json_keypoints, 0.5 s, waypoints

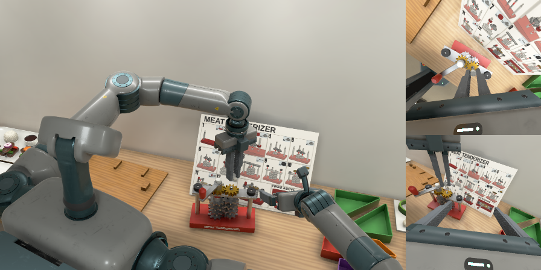R 608 -274 228, 65 53 -54, 63 -78 0, 128. L 627 -92 207, 0 0 -100, 89 -46 0, 18. Base. Camera -460 -565 1169, 73 39 -57, 49 -87 2
{"right": {"points": [530.2, -337.0, 293.2, 561.8, -216.0, 228.0, 655.0, -331.0, 227.9]}, "left": {"points": [627.1, -92.3, 327.5, 643.9, -101.1, 207.5, 610.3, -83.6, 207.5]}, "base": [0.0, 0.0, 0.000]}

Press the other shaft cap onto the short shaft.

{"right": {"points": [529.7, -335.9, 293.2, 561.4, -215.2, 227.6, 654.5, -330.2, 228.0]}, "left": {"points": [627.1, -92.1, 299.5, 635.9, -97.0, 179.5, 618.2, -87.7, 179.5]}, "base": [-0.2, 0.2, 0.000]}
